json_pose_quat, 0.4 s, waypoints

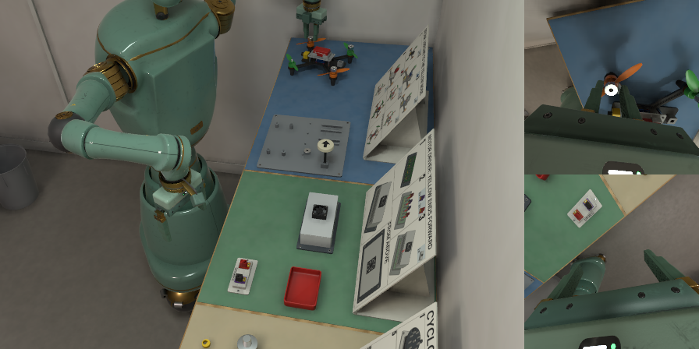R 539 -435 1067, 0 0 -100, 0 -100 0, 110. L 177 658 929, 0 0 -100, 100 5 0, 30. Base. Camera 1234 -983 2006, -46 56 -68, 80 60 -4
{"right": {"position": [0.539, -0.435, 1.067], "rotation": [0.000, -1.000, 0.000, 0.000], "gripper": 0.110}, "left": {"position": [0.177, 0.658, 0.929], "rotation": [0.001, -0.690, -0.723, 0.002], "gripper": 0.030}, "base": [0.000, 0.000, 0.000]}

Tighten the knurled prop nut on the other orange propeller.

{"right": {"position": [0.539, -0.435, 1.066]}, "left": {"position": [0.177, 0.657, 0.928], "rotation": [0.001, -0.691, -0.723, 0.002], "gripper": 0.020}}
